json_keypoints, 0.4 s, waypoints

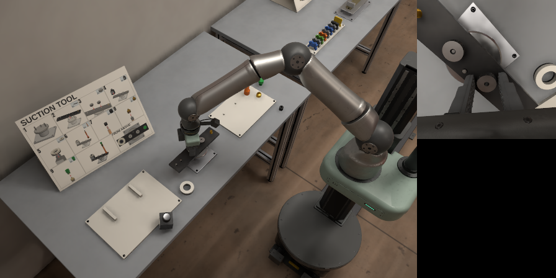R 395 -496 85, 0 0 -100, 61 79 -1, 32. Base. Camera 971 69 1249, -45 -38 -81, -66 75 1
{"arm": {"points": [395.7, -495.5, 204.9, 379.5, -516.5, 85.1, 411.2, -475.6, 84.8]}, "base": [0.0, 0.0, 0.000]}

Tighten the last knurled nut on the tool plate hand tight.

{"arm": {"points": [395.5, -495.5, 205.2, 401.4, -520.6, 85.2, 389.5, -470.4, 85.2]}, "base": [-0.2, 0.0, 0.000]}
